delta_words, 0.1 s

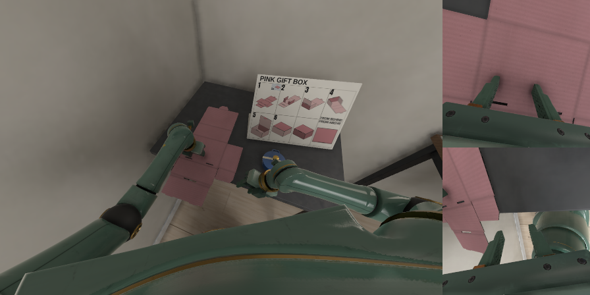R 93 570 199, -44 89 15, 84 47 -29, 45. L -119 593 382, 10 95 30, 94 0 -33, 59. Base. Camera 1461, 0 82 57, 100 0 0

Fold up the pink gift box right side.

R right 0 L right 4 down 7 near 11 tipnear 1 open 1 B500500500
